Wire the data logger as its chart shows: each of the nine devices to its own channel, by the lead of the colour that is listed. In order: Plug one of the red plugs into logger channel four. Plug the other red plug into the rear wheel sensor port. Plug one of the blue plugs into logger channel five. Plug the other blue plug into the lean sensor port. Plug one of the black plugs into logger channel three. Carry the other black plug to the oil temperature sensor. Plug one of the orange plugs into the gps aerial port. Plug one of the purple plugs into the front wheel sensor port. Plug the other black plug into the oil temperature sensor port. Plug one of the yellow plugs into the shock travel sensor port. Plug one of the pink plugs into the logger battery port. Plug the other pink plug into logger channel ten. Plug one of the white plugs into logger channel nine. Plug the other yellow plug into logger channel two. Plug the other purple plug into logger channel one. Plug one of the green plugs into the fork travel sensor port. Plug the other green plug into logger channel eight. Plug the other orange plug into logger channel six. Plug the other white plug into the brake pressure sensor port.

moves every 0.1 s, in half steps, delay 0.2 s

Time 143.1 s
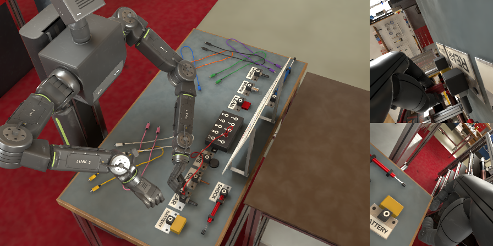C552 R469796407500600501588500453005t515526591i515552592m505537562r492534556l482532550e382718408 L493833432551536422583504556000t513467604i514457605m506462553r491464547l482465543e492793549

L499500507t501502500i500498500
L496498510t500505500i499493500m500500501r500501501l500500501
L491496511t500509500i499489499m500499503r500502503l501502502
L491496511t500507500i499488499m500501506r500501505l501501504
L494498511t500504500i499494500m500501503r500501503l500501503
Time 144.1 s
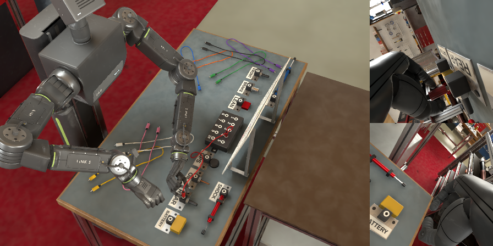C552 R469796407500600501588500453005t515526591i515552592m505537562r492534556l482532550e382718408 L492832434551536422583504556012t513477604i513443605m506464559r492466552l482467547e493793551

Lt500498500i500503500m500500501r500500502l501500503
Lt500496500i500505500
Li500505500
Lt499496500i500506500
Lt500497500i501506500
Lt500497500i501506500
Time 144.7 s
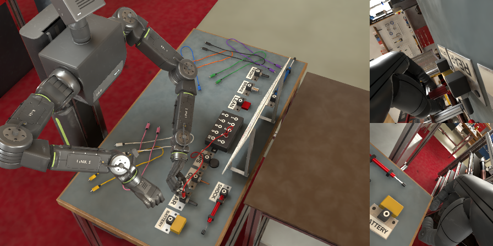C552 R469797407500600501588500453005t515526591i515552592m505537562r492534556l482532550e382718408 L492832434551536422583504556006t513474604i513447606m505464562r492466555l482467550e493793551

Lt501500500i500503499
L501504501t501492497i502510496m500500499r500500499l500500499
L500504500t501484494i503517492m500500497r500500497l500500498
L500508500t502480492i504521490
L499510501m500500497l500500498
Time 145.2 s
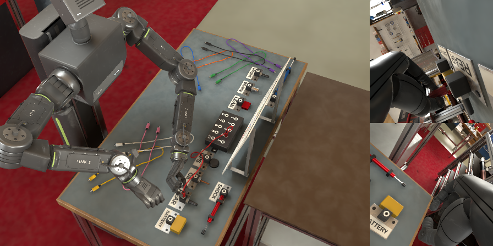C552 R469796407500600501588500453005t515526591i515552592m505537562r492534556l482532550e382718408 L492832434551536422583504556003t513473604i513451606m505464562r492466555l482467550e493793551

L500512503m500500497r500500498l500500498
L501514504r500500498
L501514504t504482493m500500497r500500498l501500498
L503516503
Lt506483494m500500497r500500498l500500498
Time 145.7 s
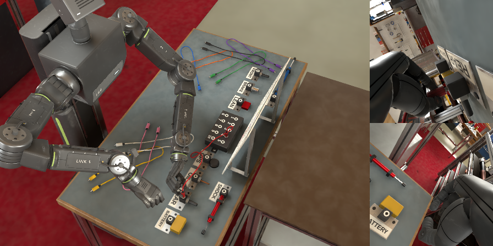C552 R468796407500600501588500453005t515526591i515552592m505537562r492534556l482532550e382718408 L492833433551536421583504555000t510470603i513452605m505464557r492466551l482467547e492794550

hold
hold
L503508506t506487496i503516494r500499499l500500499
L503506506t502496499i501505499r500499500l501500500
L501504504t500501500i500499500m500500501r500500501l500500501
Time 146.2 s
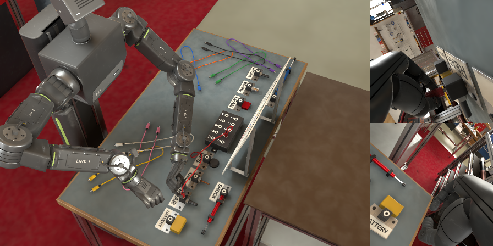C552 R468796407500600501588500453005t515526591i515552592m505537562r492534556l482532550e382718408 L492834433551536421583504555000t509470603i513452605m505463554r492466549l482467545e492795550

L500502503l500500501
L500500503t500502500i500499499
L500498503t500503500i499499499
L500494503
L499488504t500501500i499499500
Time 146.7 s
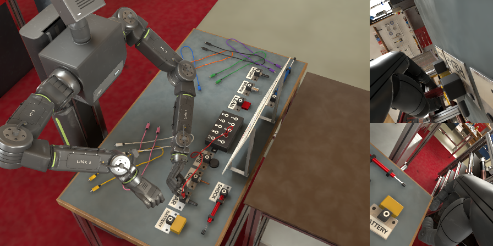C552 R469797407500600501588500453005t515526591i515552592m505537562r492534556l482532550e382718408 L492834433551536422583504556004t509472603i513448605m505463555r492466550l482467545e492795551

L500482506i500499500
L500478506
L499480504i500501500
L499482501i500501500
hold
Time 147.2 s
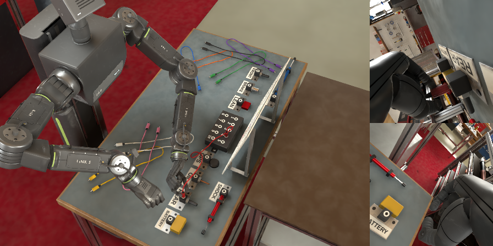C552 R469797407500600501588500453005t515526591i515552592m505537562r492534556l482532550e382718408 L492831434551536422583504556006t509474603i513447605m506463555r492466550l482467545e494792551

Lt501500500i500499500m500500502r500500501l500500501
L500500503t502501501m500501503r500501502l500500502
Lt503501501m500502503r500501503l500500503
Lt503501501m500501503
Lt502498500i500503500m500499505r500500504l501500503
Li500503499r500499503
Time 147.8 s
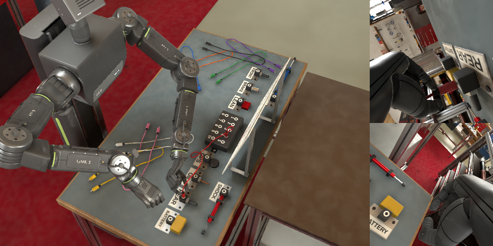C552 R469797407500600501588500453005t515526591i515552592m505537562r492534556l482532550e382718408 L492829434551536422583504556007t511475604i513446605m506465558r492467553l482467548e495791551

L497502503t501493498i501507498m500498501r500499500l501500500
Lt500499500i500501500m500499501r500500501l500500501
Lt500497500i500503500m499500500r499500500l500501500
Lt501495499i501506499m500500498r500500498l500500498
L500500503t501493498i501507498
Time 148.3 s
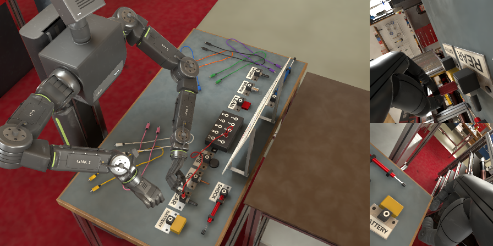C552 R469797407500600501588500453005t515526591i515552592m505537562r492534556l482532550e382718408 L492829434551536422583504556002t513471604i513450605m506463562r492466555l482467550e495791551

Lt501494498i501507498m500500497
Lm500500497r500500498l500500498
L499500504r500500498
Lt500494499m500500497r500500498l500500498
L499502504r500500498l501499498
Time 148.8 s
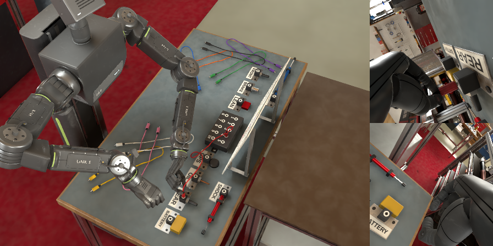C552 R469797407500600501588500453005t515526591i515552592m505537562r492534556l482532550e382718408 L492829434551536422583504556000t513468603i514453605m505463558r492466552l482467547e495791552

Lt500495499i501505498m500500497r500500498
L497504503t500498499i500503499r500499498l500499499
L497506503m500500499r500499499
L499508501m500500501r500499500l500500501
L499510501m500500502r500499501
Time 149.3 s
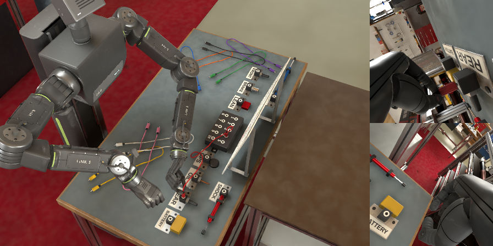C552 R469796407500600501588500453005t515526591i515552592m505537562r492534556l482532550e382718408 L492829434551536422583504556000t513469604i514453605m505463554r492466549l482466544e495791552

L499512501
L500514503t502495499i501505499
L501516501i501506498m500500499l500500499
L501516501t502495499i501507498r499500499
hold
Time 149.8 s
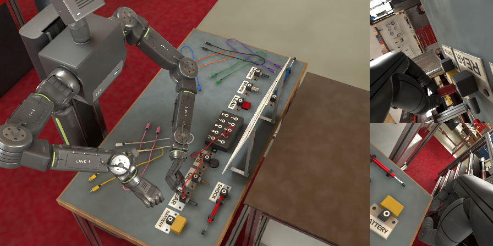C552 R468796407500600501588500453005t515526591i515552592m505537562r492534556l482532550e382718408 L491830434551536421583504555000t511468603i513452605m506463556r492465550l482466545e494792552

L503512503
hold
Lt504495499
Lt506493498i502509497
L501506501500500500500m500499499r500499499l500499499
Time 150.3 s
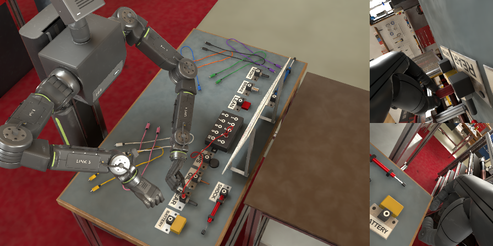C552 R469797407500600501588500453005t515526591i515552592m505537562r492534556l482532550e382718408 L491831434551536422583504556000t508469604i513451605m506463555r491465549l482466544e493793551

Lt505494499i501507498
L501504501t502498500i500502500m500500499r500500499l501500500
L501502501t500501500i500499500m500501501r500501501l500501501
Lt500502500i500499500
Lt501503500i500498500
L496500507t501503500i500498499
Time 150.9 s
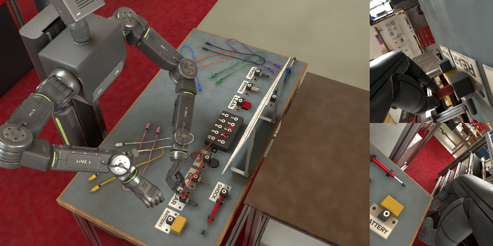C552 R469797407500600501588500453005t515526591i515552592m505537562r492534556l482532550e382718408 L491831434551536422583504555000t508469604i513450606m506463555r491465549l482466545e494793551

L491500514t501507500i499495499m500500501r500500501
L484496521t503508500i499493499m500500504r500500502l500500501
L479492524r500500503
L477488523t503503501i500497501m500500504r500500503l501502503
L482488521m500501503
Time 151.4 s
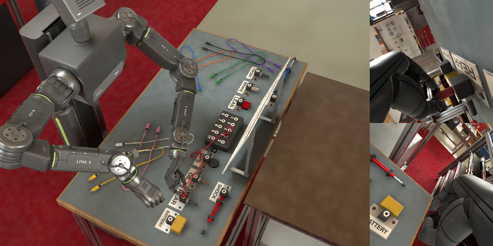C552 R469797407500600501588500453005t515526591i515552592m505537562r492534556l482532550e382718408 L489830437551536422583504556012t510478604i513443605m506463559r491465551l481466545e494793554

L489492514m500500502r500500502l501501503
Lt501500500i500501500m500500502r500500502
hold
Ll500500501
Lr500501501
L497500503
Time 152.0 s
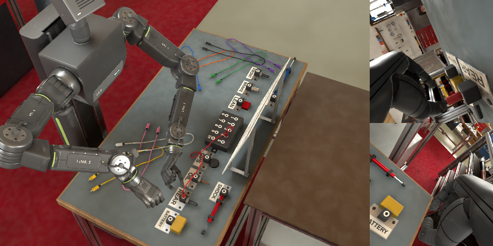C552 R469797407500600501588500453005t515526591i515552592m505537562r492534556l482532550e382718408 L487829439551536422583504556013t512479604i513442606m506464562r491466555l482468549e495793557

L493494504
L490484507501500501500
L484470513504500501500
L480456520508500506500
L479446538517502511500
L482444558525502517500
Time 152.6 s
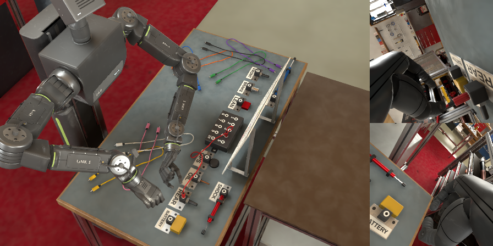C552 R469797407500600501588500453005t515526591i515552592m505537562r492534556l482532550e382718408 L485824441550538422583504556014t512479604i513442606m506464562r491466556l482468550e499788557

L489448574532502521500
L494456579538502524500
L501464581541502527500
L504472581541500527500
L507478581541500527500
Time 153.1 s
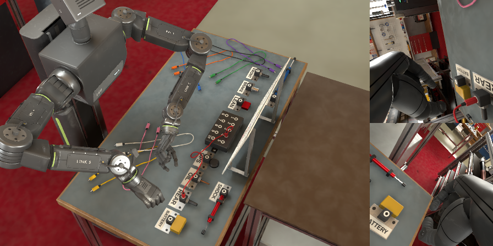C552 R469797407500600501588500453005t515526591i515552592m505537562r492534556l482532550e382718408 L482814455542562433583504555014t512479604i513442606m506464562r491466556l482468550e511761561

L508482579542500526500
L513486581542500526500
L514488582541500527500
L515488583541496527500
L515488583540490526500e448372470
